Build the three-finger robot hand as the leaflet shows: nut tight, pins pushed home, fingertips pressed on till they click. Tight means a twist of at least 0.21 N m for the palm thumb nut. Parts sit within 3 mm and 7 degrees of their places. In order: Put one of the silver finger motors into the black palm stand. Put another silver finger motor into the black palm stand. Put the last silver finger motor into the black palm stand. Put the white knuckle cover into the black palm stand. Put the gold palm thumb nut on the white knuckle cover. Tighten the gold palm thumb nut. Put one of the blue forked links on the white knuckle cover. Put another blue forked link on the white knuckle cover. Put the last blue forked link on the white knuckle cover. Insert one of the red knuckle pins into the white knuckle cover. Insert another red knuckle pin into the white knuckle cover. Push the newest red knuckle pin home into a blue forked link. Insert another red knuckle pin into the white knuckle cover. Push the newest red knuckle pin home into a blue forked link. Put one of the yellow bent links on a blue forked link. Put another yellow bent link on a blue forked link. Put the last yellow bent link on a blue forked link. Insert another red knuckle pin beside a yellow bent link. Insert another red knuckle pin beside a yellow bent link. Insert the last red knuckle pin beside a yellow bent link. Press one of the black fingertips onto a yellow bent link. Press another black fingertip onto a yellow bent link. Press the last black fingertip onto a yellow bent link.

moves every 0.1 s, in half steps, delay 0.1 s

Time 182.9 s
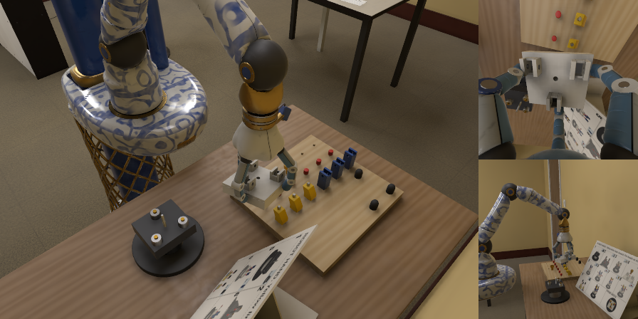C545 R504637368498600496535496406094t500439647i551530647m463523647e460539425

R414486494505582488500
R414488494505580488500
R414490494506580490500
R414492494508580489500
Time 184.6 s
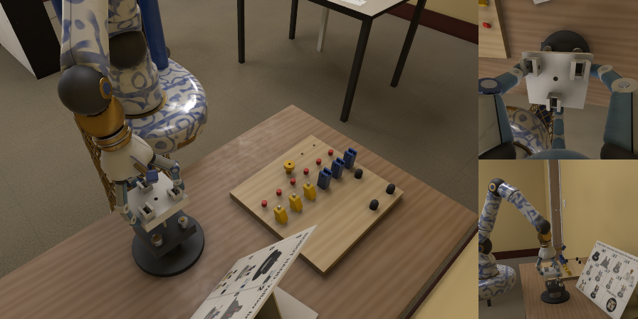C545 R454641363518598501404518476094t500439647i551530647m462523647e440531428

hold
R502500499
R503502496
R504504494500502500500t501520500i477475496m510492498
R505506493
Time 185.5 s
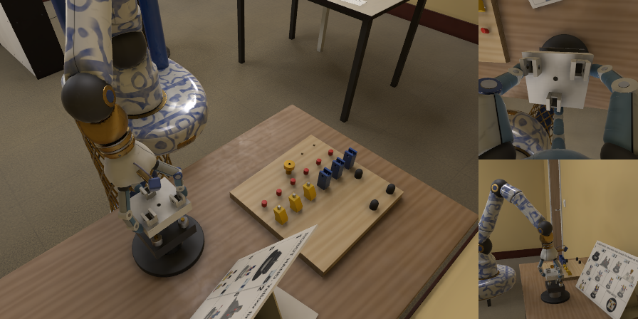C545 R456643361519598500404518478094t500439647i551530647m462523647e442533426

R502506495t501520500m509492498
R501508497t501520500
R500508500t501520500
R500508500t501520500
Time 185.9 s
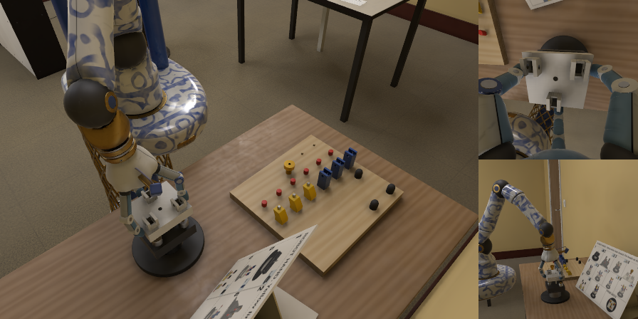C545 R456645360518598500404518479094t500439647i551530647m462523647e443533424

R500508500t501520500m508493498
R498510501t501520500
R498510501t501520500
R500510500t501520500
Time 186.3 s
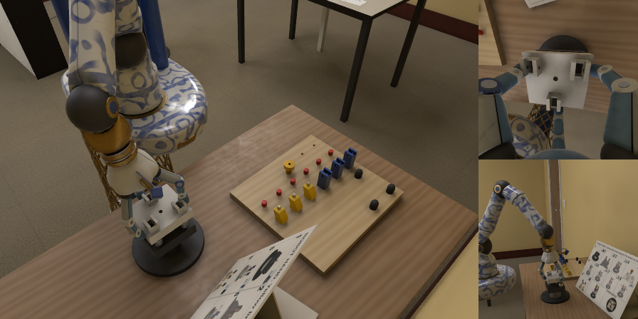C545 R456648360518598500404518478094t500439647i551530647m462523647e443534423

R500510500t501520500
R500508500t501520500
R500508500t501520500
R500510500t501520500
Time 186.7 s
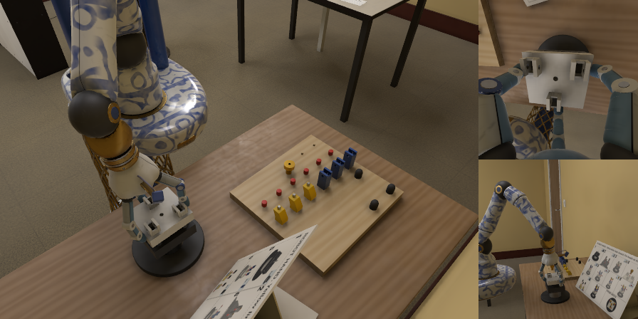C545 R456650360518598500404518479094t500439647i551530647m462523647e444535422

R500510500t501520500
R500508500t501520500
R500508500t501520500
R500510500t501520500
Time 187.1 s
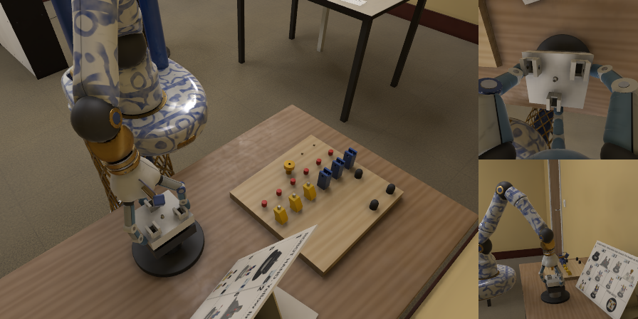C545 R456652360518598500404518479094t500439647i551530647m462523647e444536420

R500508500t501520500
R500508500t501514501i480485499m506495499
Rt500505500i494493500m502498499
Rt500499500i501500500m499500500
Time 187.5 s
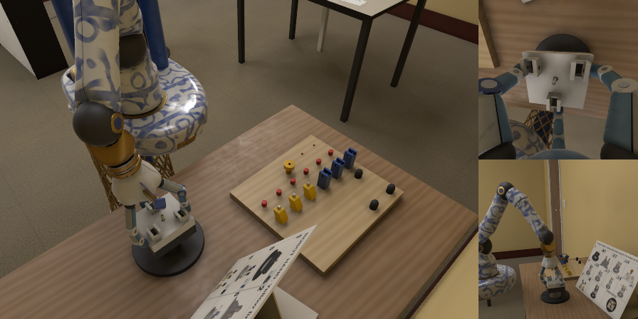C545 R456655360518598500404518478095t500438647i551531647m461523647e445536419

Rt500499500i502500500m499501500
Rt500499500i502500500m499501500
Rt500498500i502500500m498501500
Rt500496500i505502500m494503500
Rt500490500i511505500m485509500
Rt500489500i513506500m480511500
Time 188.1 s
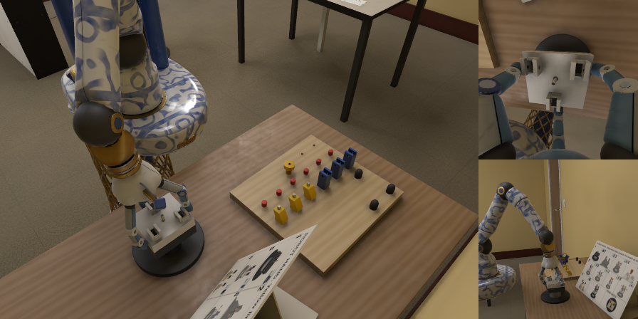C545 R456654360518598500404518479105t500434647i556533647m457525647e445536419

Rt500495500i508504500
Rt500501500i501501499
Ri497499500
Rt500502500i496498500
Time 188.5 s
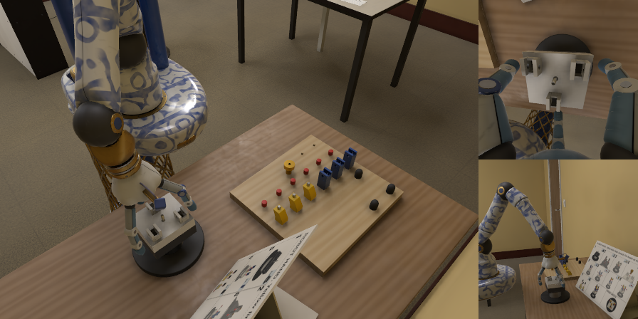C545 R456654360518598500404518479128t500428647i563537647m439535647e445536419

Ri498499500
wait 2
R500494500
R500484500
R498464501
R504448504500496500500t500502500i498499500m502499500
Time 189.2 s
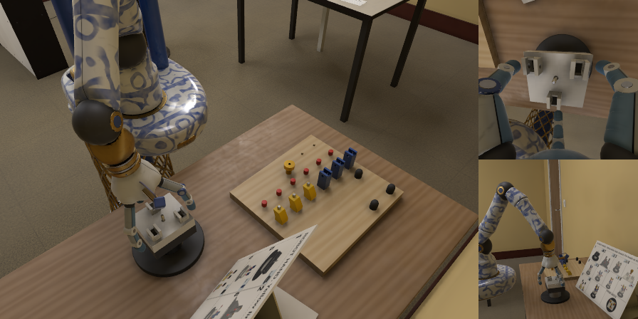C545 R456653360518598500404518479127t500428647i562536647m439535647e444536420

R527440518496480502500t500508500i493496500m507496500
R555444535493458504500t500512500i490494500m510494500
R581464551490440507500i490494500m510494500
R595486560488428508500t500507500i490494500m510494500
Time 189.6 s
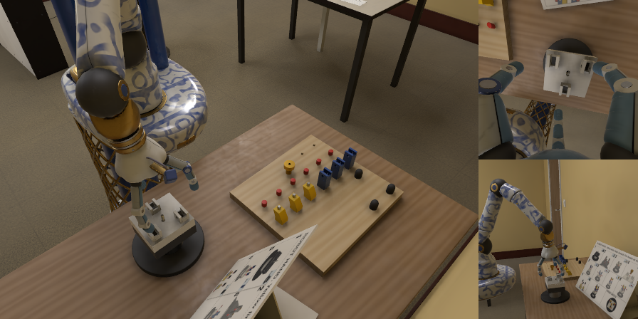C545 R462641364517598500408516463113t500435647i556533647m444532647e442531429

R602502565490422507500t500504500i490494500m510494500
R602508565492420506500t500505500i490494500m510494500
R604510565492420506500t500506500i490494500m510494500
R605514566494422505500t500508500i490494500m510494500
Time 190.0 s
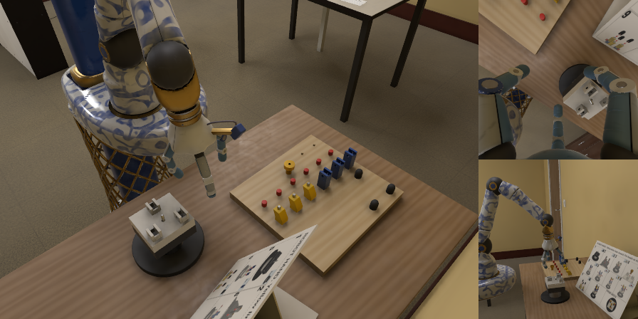C545 R483640378511599500443506418090t500443647i545526647m456525647e445530436

R604518565495422507500t500509500i490494500m511494500
R601522564495422507500t500508500i490494500m511494500
R602528565496420506500t500511500i489494500m511494500
R602532565498422505500t500512500i495497500m505497500
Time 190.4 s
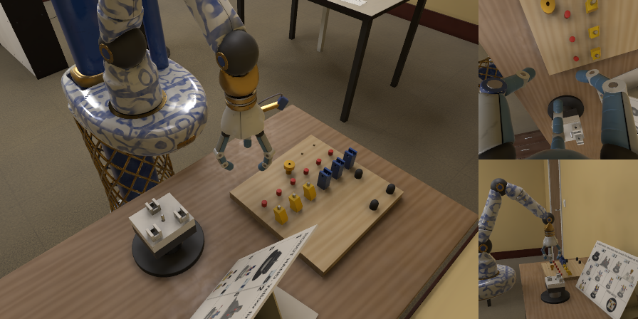C545 R505644392505600500499500400066t500453647i533519647m468519647e454532437

R597540561500426504500t500512500i495497500m504497500
R588548555500434504500t500512500i497498500
R560552539499454503500t500504499i492496498m508496498
R530550521500476500500t500502500i498499500m501500500
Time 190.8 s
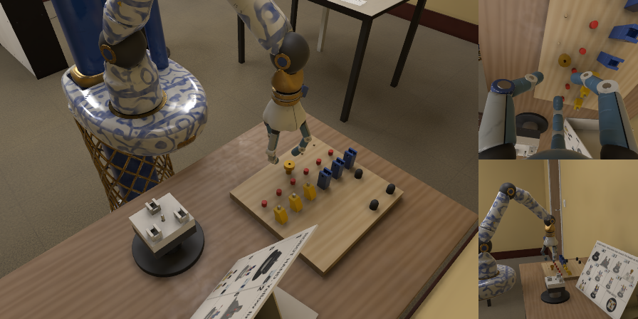C545 R525653406500600500551500414046t500467647i526515647m474515647e468539434

R510536506501490497500t500502499i497499499m503499499
R503520501t500510498i492495497m508495497
R498508501t500501500i502501500m498501500
Rt500500501
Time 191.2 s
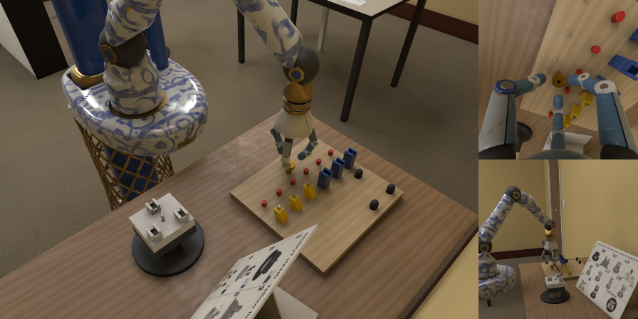C545 R530661409500600500561500421036t500471646i522513646m479512646e474544433

R499500498i506503502
hold
hold
hold
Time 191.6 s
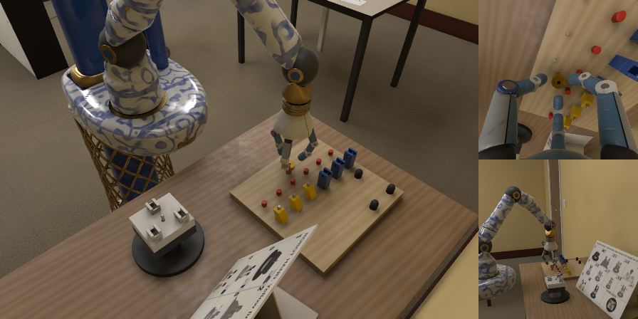C545 R530661409500600500561500421041t500471647i524514646m476514646e474544432

R499508498
R501518497
R503524496
R502522499
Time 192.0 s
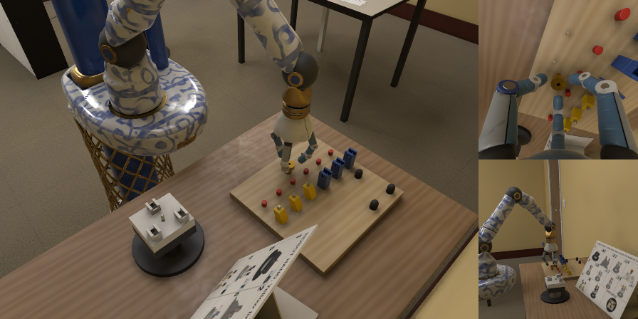C545 R530664408500600500561500421041t500471647i525514646m476514646e475545432

R500514500
hold
hold
Rt500503500i498499500m502499500
Rt500509500i493496500m506496500
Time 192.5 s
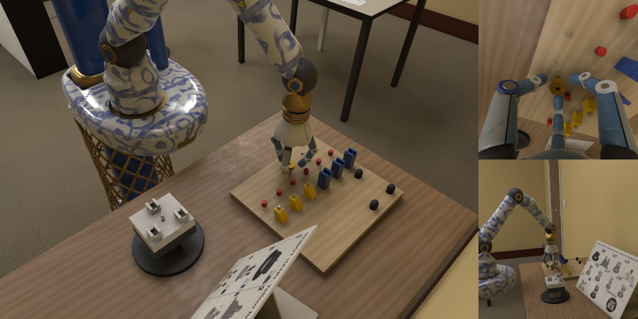C545 R530667408500600500561500421041t500471647i525514646m476514646e477546431

Rt500512500i490494500m510494500
Rt500512500i490494500m510494500
Rt500506500i495498500m504498500
Rt500504498i496498498m504498498
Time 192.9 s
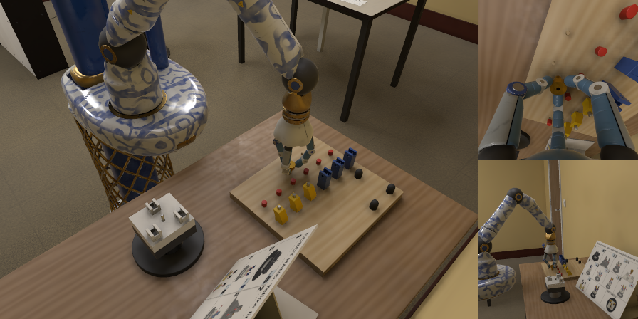C545 R530666408500600500561500421023t500481648i517510647m482510647e477546431

Rt500511494i487493492m513492492
Rt500517490i479488486m522487486
Rt500519490i477486485m524486485
R500494500i478487486m524486485
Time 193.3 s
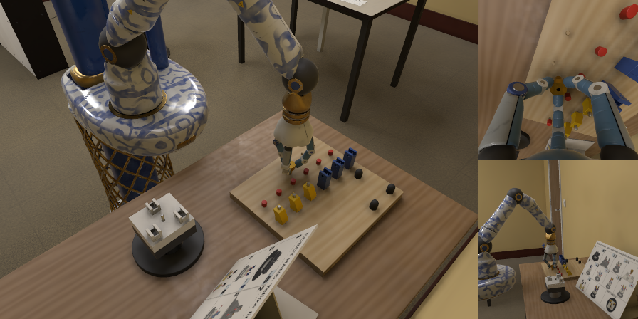C545 R530667408500600500561500421020t500483646i515509646m483510646e477546431

R500486500
R500476500
R500470500
R500474500
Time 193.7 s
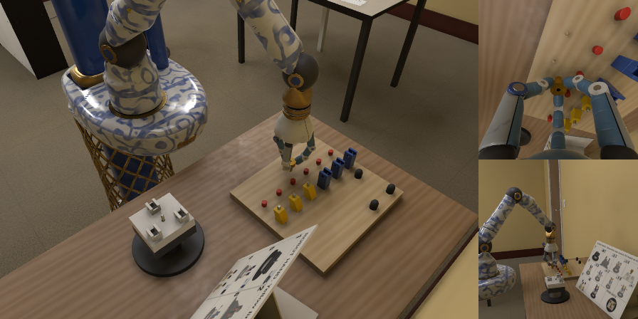C545 R530663408500600500561500421020t500483646i515509646m483510646e475545432

R500484500
R500492500
hold
hold
